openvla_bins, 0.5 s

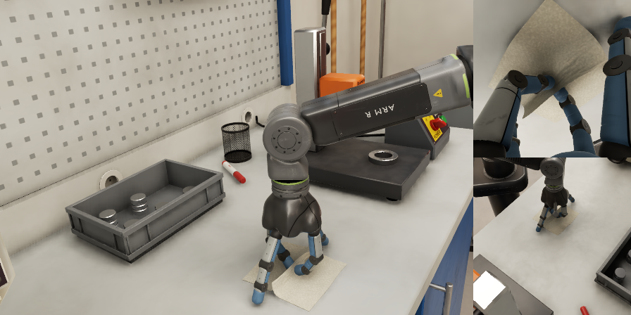R 100 191 729, 9 92 39, 73 20 -65, 0, tips 0 -6 142, 96 0 143, 0 10 142, -98 0 142. Camera 474, -9 -92 -38

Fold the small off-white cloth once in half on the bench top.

126 106 119 128 128 128 0 128 129 128 128 128 128 128 128 128 134 128 130
